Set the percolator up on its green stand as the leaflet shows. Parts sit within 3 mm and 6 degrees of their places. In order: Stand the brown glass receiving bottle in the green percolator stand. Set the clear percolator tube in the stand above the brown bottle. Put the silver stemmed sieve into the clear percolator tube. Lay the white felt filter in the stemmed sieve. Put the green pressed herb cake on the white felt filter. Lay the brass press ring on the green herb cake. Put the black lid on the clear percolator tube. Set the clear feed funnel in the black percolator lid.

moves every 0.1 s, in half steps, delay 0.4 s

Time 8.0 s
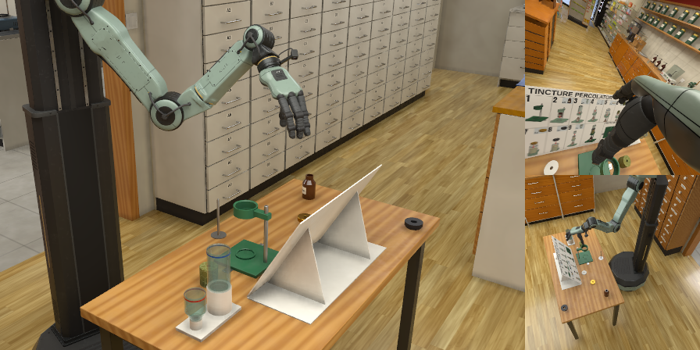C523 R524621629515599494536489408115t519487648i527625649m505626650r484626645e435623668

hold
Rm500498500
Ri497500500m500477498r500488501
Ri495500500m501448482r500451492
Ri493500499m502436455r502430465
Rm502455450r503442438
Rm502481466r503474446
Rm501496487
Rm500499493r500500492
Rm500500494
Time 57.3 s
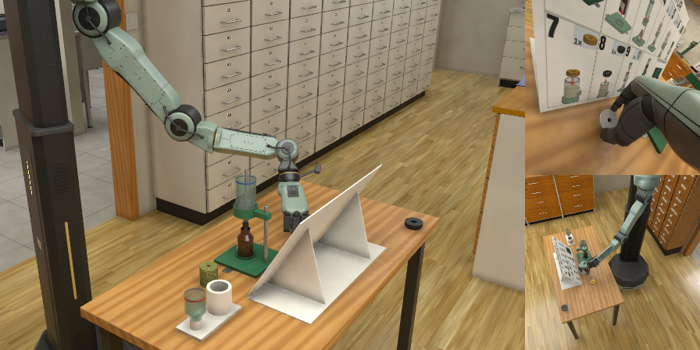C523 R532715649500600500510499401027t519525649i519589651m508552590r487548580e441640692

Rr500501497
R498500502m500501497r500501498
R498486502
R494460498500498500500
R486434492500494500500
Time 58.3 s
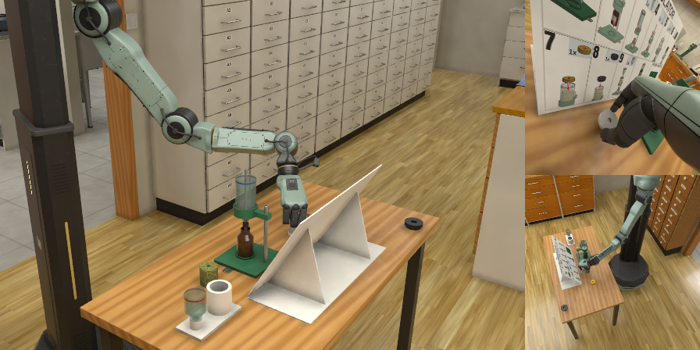C523 R531710649500600500511500401026t520525648i519587650m508553581r487549572e437643693

R462400479500486502500
R462398479500484502500
R464398479500482502500
R462400477500482502500
R458402473500482502500
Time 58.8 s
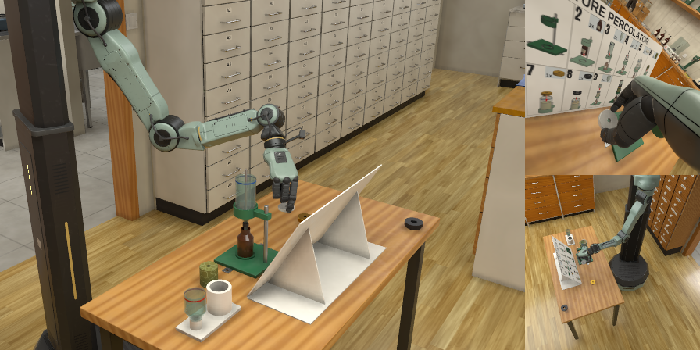C523 R521683643501600500524500403026t520525648i519587650m508553581r487549572e428648690

R453408467502482500500
R443420457502480500500
R437436451500478502500
R441460451500482502500
R451484457500486502500
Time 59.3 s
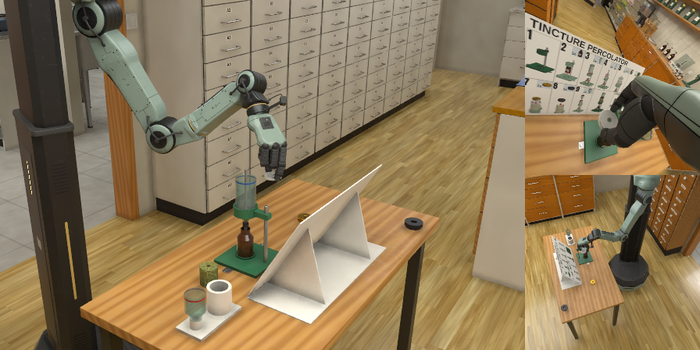C523 R510655637500600500540499408026t520525648i519587650m508553581r487549572e428648685

R464500469500492502500
R478506482500496500500
R490510492500498500500
R498510500
hold
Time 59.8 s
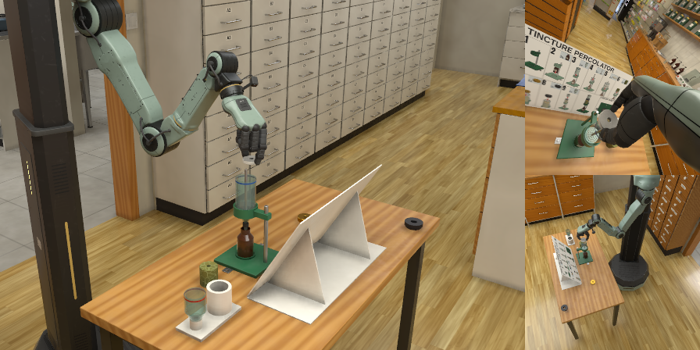C523 R496641625500600500554500416026t520525648i519587650m508553581r487549572e424647676

R500502500
hold
hold
R502506500
R502514498
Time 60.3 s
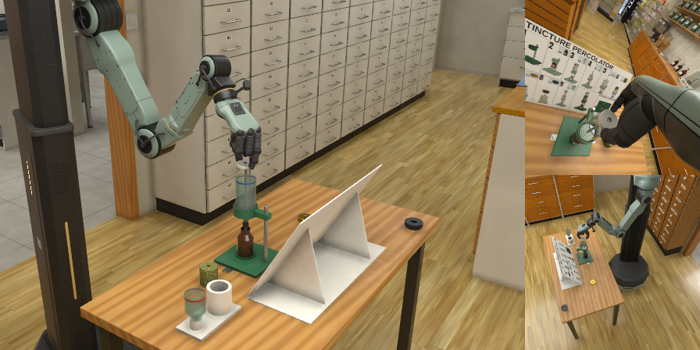C523 R492643622500600500557500418026t520525648i519587650m508553581r487549572e422649675

R502518498
R500520500
R500526500
R500530500
R498524502
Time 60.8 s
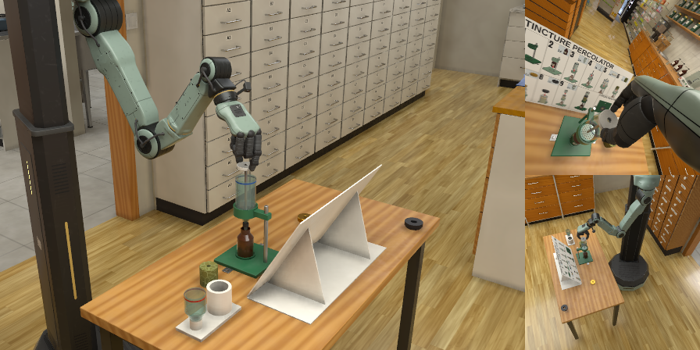C523 R492645621500600500557500418026t520525648i519587650m508553581r487549572e421649676

R500516500
R500508500
hold
hold
Rt500503500i500497500
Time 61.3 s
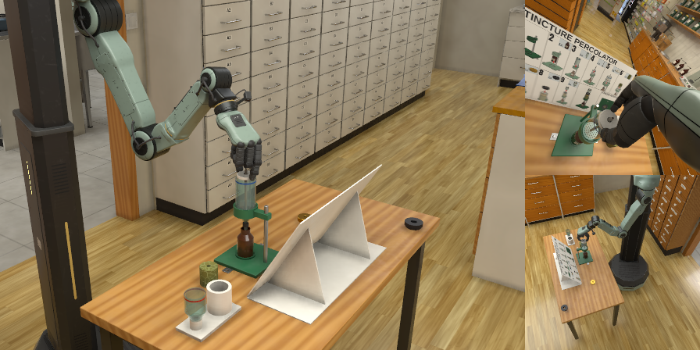C523 R492651621500600500557500418026t520525648i519587650m508553581r487549572e417651678

Rt500501500i500499500
R500498500t500499500i500501500
hold
Rt500499500i500501500
Rt500499500i500501500
Rt500495500i500505500
Rt500492500i500508500m500499504r500499504
Ri500508500m500499506r500499505
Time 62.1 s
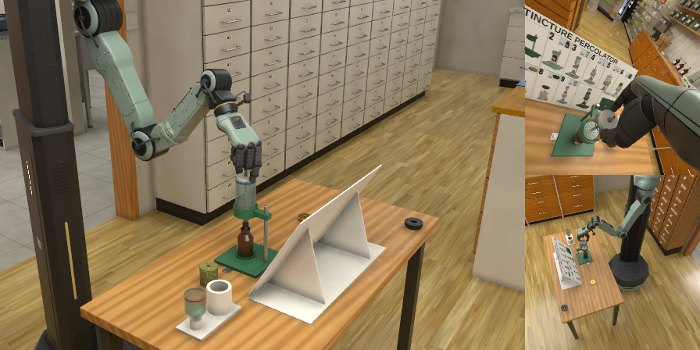C523 R492652621500600500557500418028t519523649i519588650m508553581r487549572e417652678

Rm500500507r500499505
Rr500500504
hold
Rm499500501
hold
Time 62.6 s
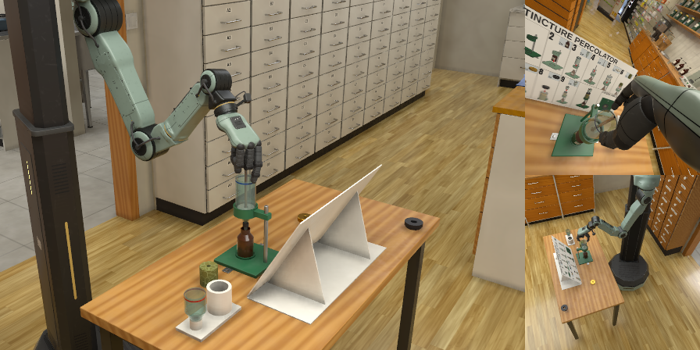C523 R492652621500600500557500418038t519516649i519596650m508552584r487548576e417652678

Rm500500501
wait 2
R500488500
R500474500
R498472500
R496478500502502498500
R490486498504508494500
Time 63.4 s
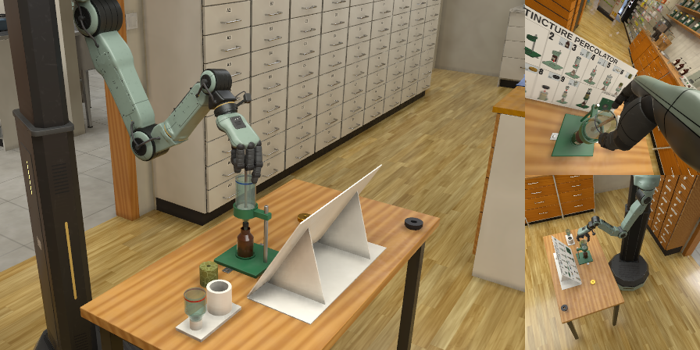C523 R492652621500600500557500418041t519515649i519598650m508552589r487548580e417652678

R480496494506514490500
R466508487508520486500
R456518483510524482500
R452530477510526480500
R452540473508528480500
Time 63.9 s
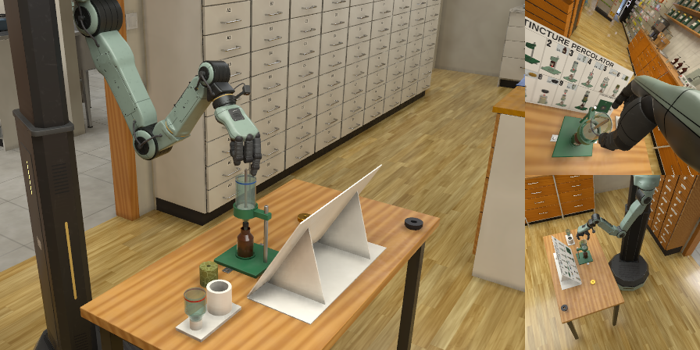C523 R491646621502600501554500416041t519515649i519598650m508553590r487548580e419650676

R454550473506528478500
R454556471506526478500
R455560467504526476500
R459564467502528476500
R461570465502528478500
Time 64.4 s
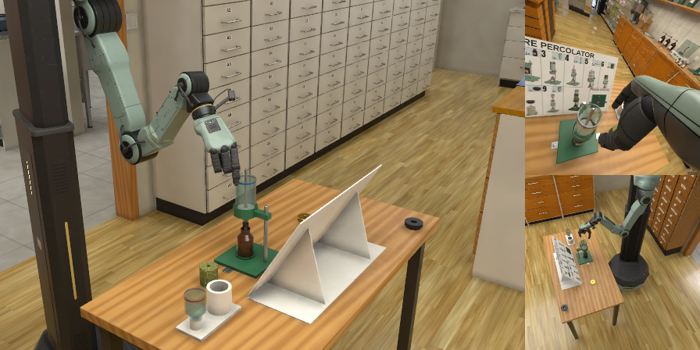C523 R481652616521598508534500406041t519515649i519598650m508553590r487548580e406656679

R463574463500528476500
R465576463498528476500
R465576463496528478500
R469574463496528478500
R471570466494526478500
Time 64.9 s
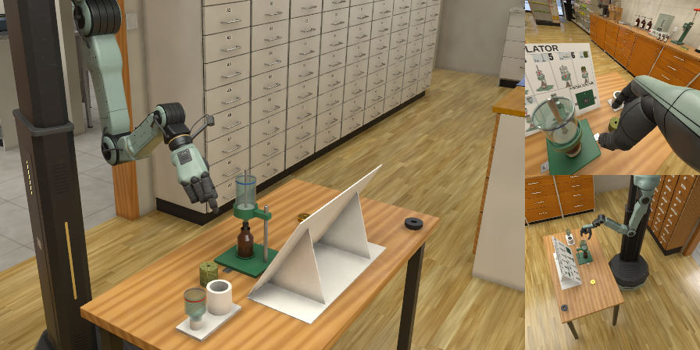C523 R470669607543590505509501400041t519515649i519598650m508553590r487548580e389661690

R476558472494522482500
R482544480496520486500
R488530486496514490500
R494520490496508494500
R496512494498506496500
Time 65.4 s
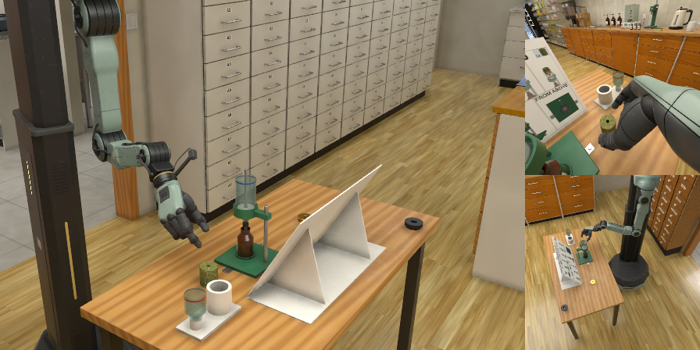C523 R462689596562578490483501401041t519515649i519598650m508553590r487548580e379662701

R498506496
hold
R500500500
hold
R500500500
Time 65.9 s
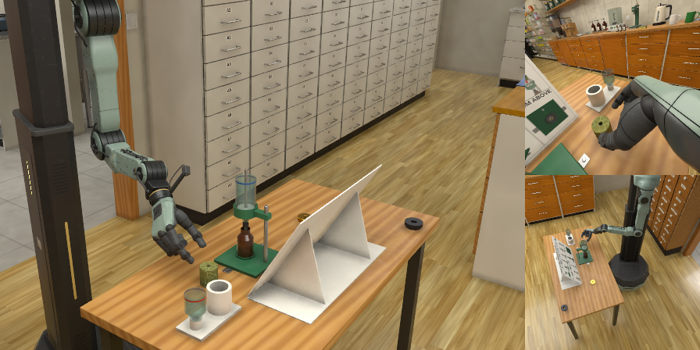C523 R459697591567572481472501404041t519515649i519598650m508553590r487548580e378662703

hold
R508506496
R516514494
R524524492
R530532492
R528534492
R520530494
